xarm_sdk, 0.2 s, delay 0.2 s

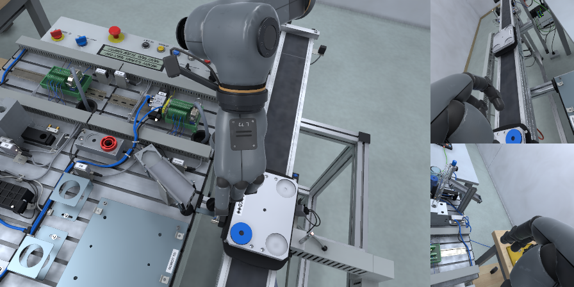R 606 3 1234, 0 0 -100, 100 0 0, 96, tips 17 -13 122, 29 106 124, 6 107 125, -18 107 121. L 575 733 1078, 0 -1 -100, -39 -92 1, 33, tips 18 -12 113, 27 -79 113, 6 -44 74, -13 -40 66. Camera 710 878 1514, -31 -42 -85, -87 49 8
right.set_servo_cartesian([606.3, 2.8, 1233.9, -180.0, 0.0, 90.1])
right.set_gripper_position(850)
right.move_thumb(16.8, -12.7, 121.9)
right.move_index(29.1, 105.9, 123.5)
right.move_middle(5.6, 107.0, 124.6)
right.move_ring(-18.0, 106.8, 121.1)
left.set_servo_cartesian([575.1, 733.2, 1078.5, 179.5, -0.1, -23.3])
left.set_gripper_position(294)
left.move_thumb(17.7, -11.9, 113.1)
left.move_index(26.8, -79.3, 112.7)
left.move_middle(5.6, -44.0, 73.9)
left.move_ring(-13.1, -40.3, 66.0)

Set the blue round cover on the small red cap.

right.set_servo_cartesian([606.2, 2.7, 1234.0, -180.0, 0.0, 90.1])
left.set_servo_cartesian([558.1, 778.7, 1078.3, 179.9, 0.2, -20.6])
left.set_gripper_position(273)
left.move_thumb(16.7, -14.3, 112.8)
left.move_index(26.8, -77.3, 112.8)
left.move_middle(5.6, -44.0, 72.6)
left.move_ring(-13.1, -40.3, 64.2)
